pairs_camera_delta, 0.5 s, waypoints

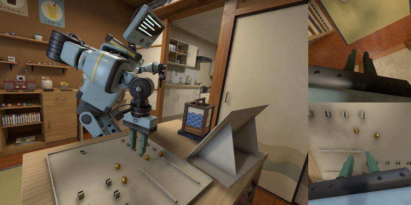R -56 157 484, -9 97 21, -83 -19 52, 33. L 67 -174 1523, -9 98 20, -3 -20 98, 20. Base. Camera 360, 9 -98 -19

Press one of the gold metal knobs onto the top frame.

R: position x=-40 y=+59 z=-29 rotation rx=-0.2 ry=-0.1 rz=+0.0 | L: position x=+0 y=+0 z=+1 rotation rx=+0.0 ry=+0.0 rz=+0.1 | base forward=+0 left=+0 turn_left=+0.0
